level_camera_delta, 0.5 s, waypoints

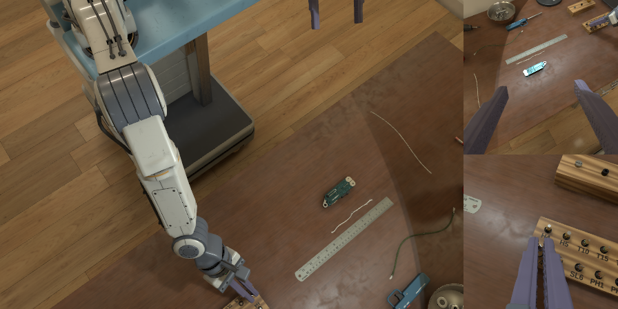R 47 894 49, 51 77 -38, -60 0 -80, 5. L 213 562 546, 13 68 -72, -98 -4 -21, 80. Camera 944, 0 91 41, 100 0 0

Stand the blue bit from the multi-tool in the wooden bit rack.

R502505499500500500495 L500500500
